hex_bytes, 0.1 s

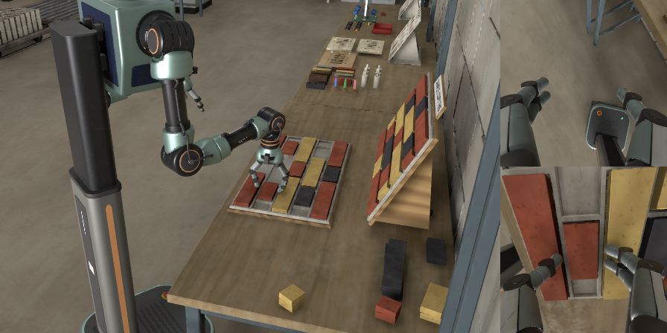R 67 885 1493, 0 100 0, 96 0 -28, 63, tips 0 -41 145, 12 39 146, -12 39 146. L -230 782 1965, 25 91 34, 69 8 -72, 102, tips 0 60 146, 12 -59 147, -12 -59 147. Base. Camera 1791, 0 48 88, 100 0 0

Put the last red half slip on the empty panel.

8038007D68008008007D780080080080080080080080080080080080080080080030F800800800800800800800800800800800800
